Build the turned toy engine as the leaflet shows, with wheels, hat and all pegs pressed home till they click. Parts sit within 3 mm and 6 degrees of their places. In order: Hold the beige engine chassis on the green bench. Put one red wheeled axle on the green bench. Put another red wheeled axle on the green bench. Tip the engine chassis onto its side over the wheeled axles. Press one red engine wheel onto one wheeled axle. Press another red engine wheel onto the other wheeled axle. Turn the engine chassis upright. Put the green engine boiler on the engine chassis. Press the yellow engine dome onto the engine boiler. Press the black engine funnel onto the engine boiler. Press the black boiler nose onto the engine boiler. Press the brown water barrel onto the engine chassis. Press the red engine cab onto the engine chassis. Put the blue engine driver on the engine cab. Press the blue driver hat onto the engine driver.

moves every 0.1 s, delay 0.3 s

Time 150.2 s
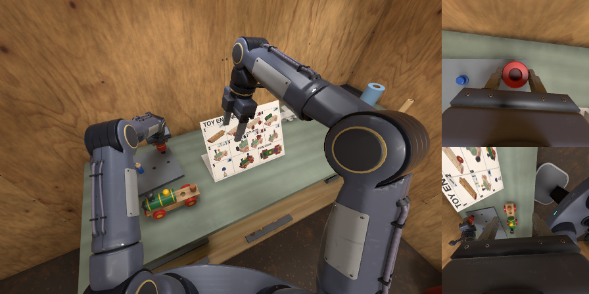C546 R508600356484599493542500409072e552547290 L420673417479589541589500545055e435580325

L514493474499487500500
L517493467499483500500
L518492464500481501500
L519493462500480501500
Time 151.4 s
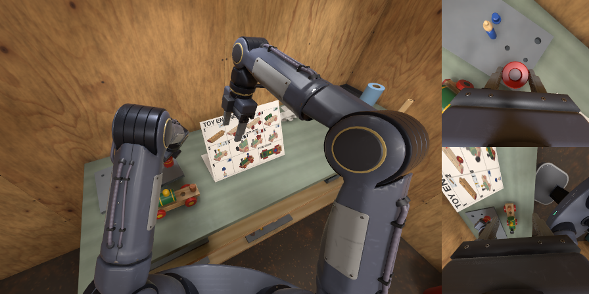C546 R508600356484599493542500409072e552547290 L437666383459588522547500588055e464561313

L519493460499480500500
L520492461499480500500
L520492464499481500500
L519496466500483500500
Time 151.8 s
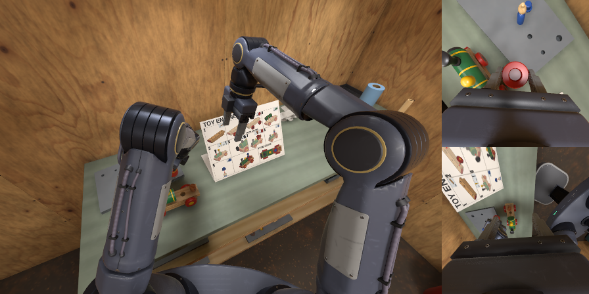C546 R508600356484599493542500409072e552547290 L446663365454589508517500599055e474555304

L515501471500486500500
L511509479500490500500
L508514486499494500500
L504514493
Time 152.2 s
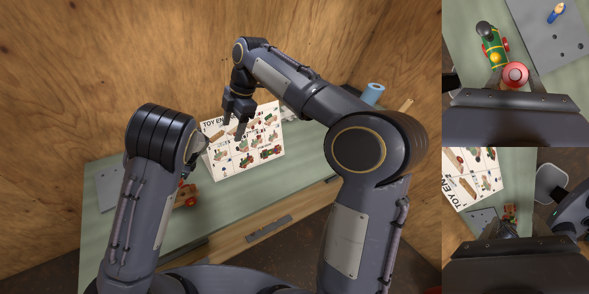C546 R508600356484599493542500409072e552548290 L453661353454589497494500600055e478553299

L502511497500499500500
hold
L500501500
hold
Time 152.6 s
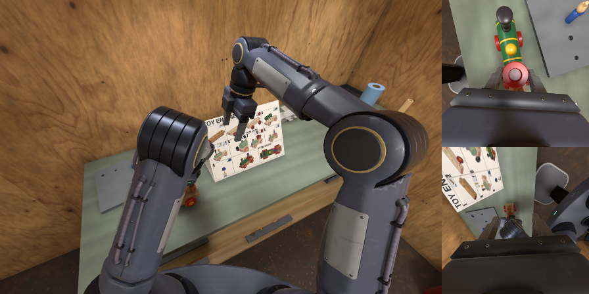C546 R508600356484599493542500409072e552548290 L457666346454588492484501599055e482555299

hold
hold
hold
hold
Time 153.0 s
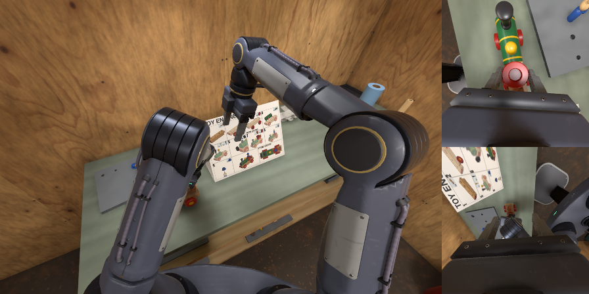C546 R508600356484599493542500409072e552548290 L457667347454588492484500599055e482556300

L500502500
L500505500501500501500
L500508500
L500509500
L500508499
L500506498
hold
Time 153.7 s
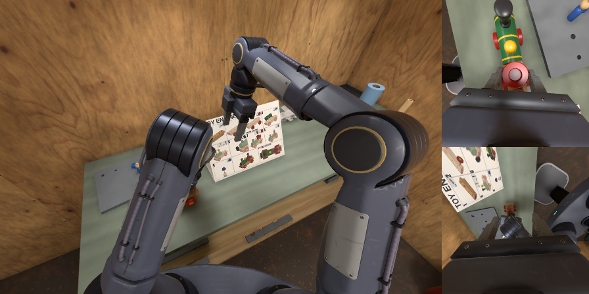C546 R508600356484599493542500409072e552548290 L457669347453588493484500599055e484557301

hold
hold
L499501499
L499503499
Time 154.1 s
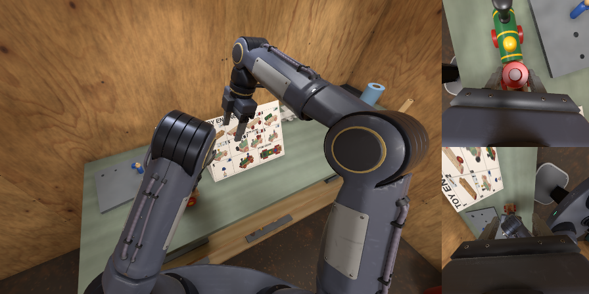C546 R508600356484599493542500409072e552548290 L457672347453588493484499599055e485559302

L499505499
L500506499
L500507499
L500508499
L500509499
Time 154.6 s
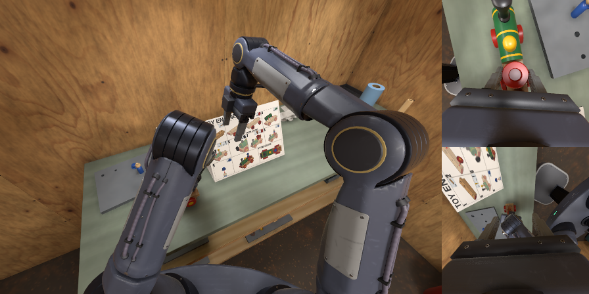C546 R508600356484599493542500409072e552547290 L457673347453588493484500599055e485560303

L500508499
L500506498
L500502498
L500499499
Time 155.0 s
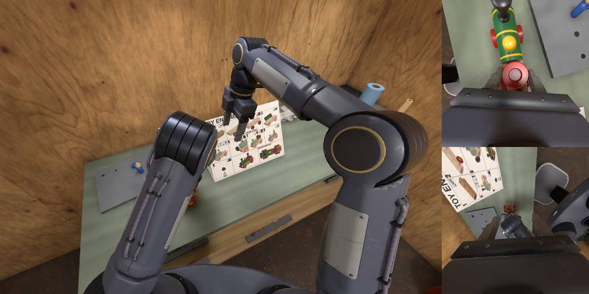C546 R508600357484599493542500409072e552548291 L457673348452588493484499599055e485560304

L500496499
hold
hold
L500497499
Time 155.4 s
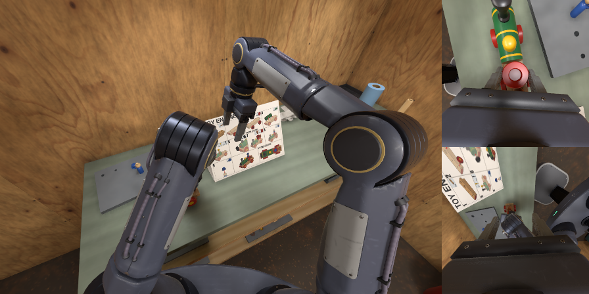C546 R508600357484599493542500409072e552548290 L457673347453588493484500599055e485559303

hold
hold
hold
L500500499
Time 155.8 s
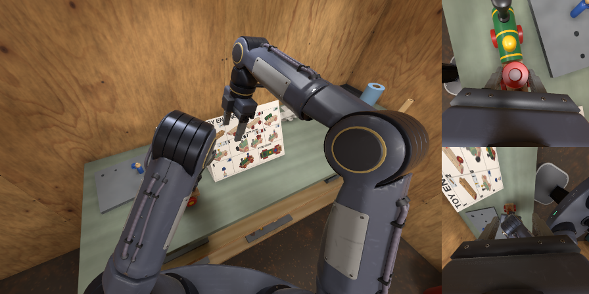C546 R508600356484599493542500409072e552547290 L457673347453588493484499599055e485559303

L501501499
L501502499
L501501499500500500517
L500501499
hold
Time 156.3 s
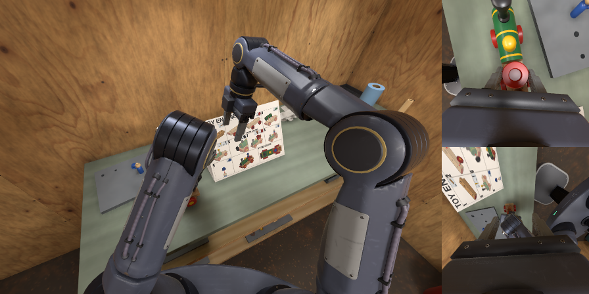C546 R508600356484599493542500409072e552547290 L457673347453588493484499599055e485559303

R500500499
hold
hold
hold
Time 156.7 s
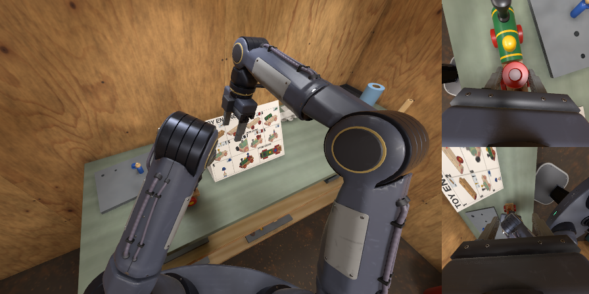C546 R508600356484599493542500409072e552548290 L457673347453588493484499599057e486560303

hold
L500494499
L499488499
L497479500500500499500
L494474501500500499469
L486475506501500497500
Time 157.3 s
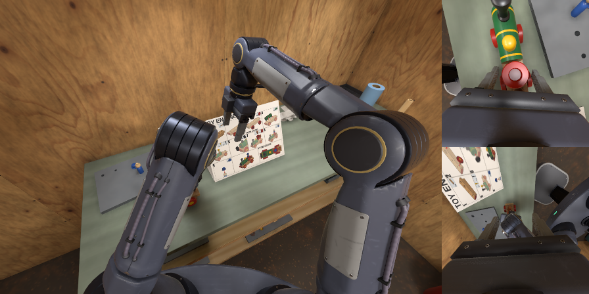C546 R508600356484599493542500409072e552547290 L457672347453588493484500599072e485559302

L478481512501499495500
L467490520501499492500
L460498526502499490500e455499517
L454501529502499488500e450503518
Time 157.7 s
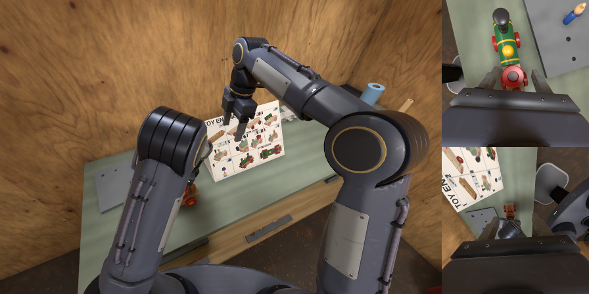C546 R508600356484599493542500409072e552548290 L454664349455589493484499599072e480554299

L454501527502499488500e453506516
L455501527503499489500e455509515
L456501527503499489500e456512515
L456501528503499488500
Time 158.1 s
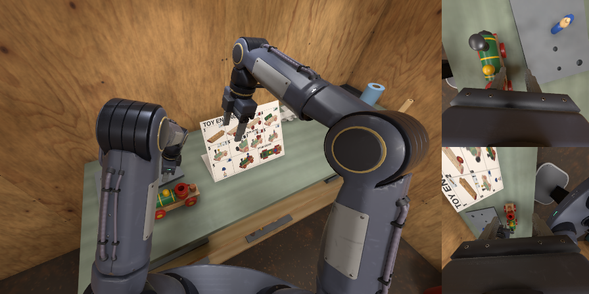C546 R508600356484599493542500409072e552548290 L437662360470595494482500598041e458554306

L456500529502499488500
L459501528502499489500
L462504525502500490500
L469508519502500492500
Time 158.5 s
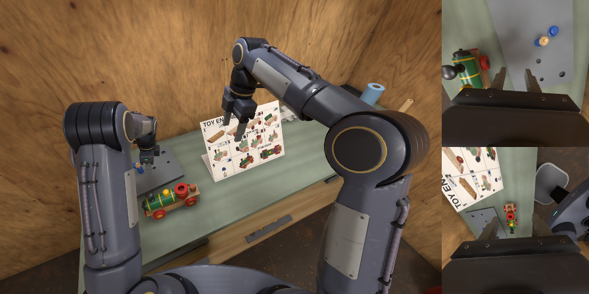C546 R508600356484599493542500409072e552547290 L420663370484599497481500598041e444558310

L479512512502500495500
L490512505
L496509502
L500505500
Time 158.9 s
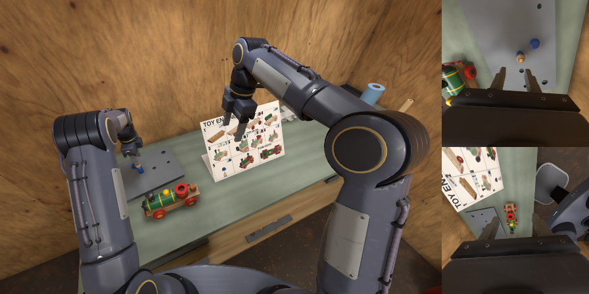C546 R508601356484599493542500409072e553547290 L403665381499600499480501598041e429570317

L501501499
hold
hold
hold
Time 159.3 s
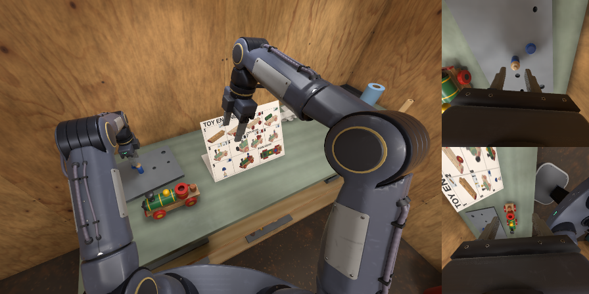C546 R508600356484599493542500409072e553547290 L401669382500600500480500598041e428572318

L501503499
L501509498
L501517498500499499500
L501523498
L500525499
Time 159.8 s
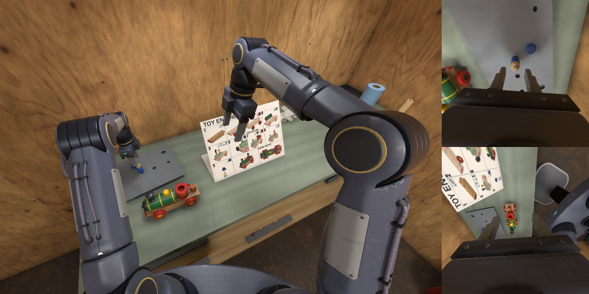C546 R508600356484599493542500409072e552547290 L401670382500600500480500598041e428573318

L500522499
L501516500
L501509500
L501503499
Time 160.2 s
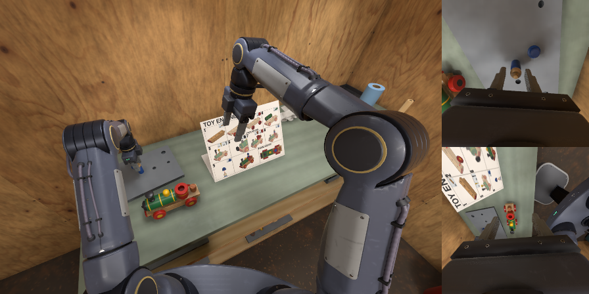C546 R508600356484599493542500409072e553547290 L401680382501600500479500598041e427577321

hold
hold
L501499499500500501460
hold
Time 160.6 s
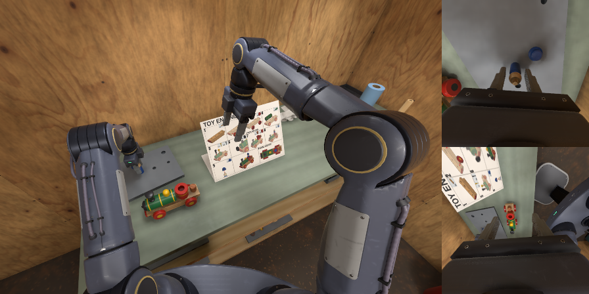C546 R508600356484599493542500409072e553547290 L401684382501600500479500598041e426580322

hold
hold
hold
hold
